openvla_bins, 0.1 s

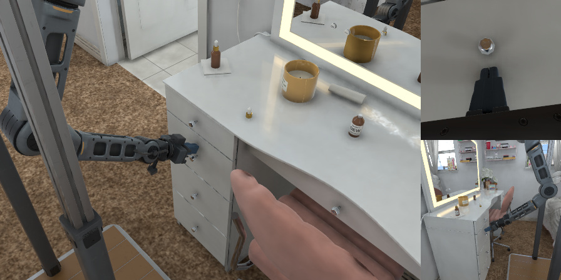R -55 28 1364, 60 0 80, -69 -51 52, 0. Camera 1097, 2 -72 -69

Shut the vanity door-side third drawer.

129 128 128 128 128 128 14
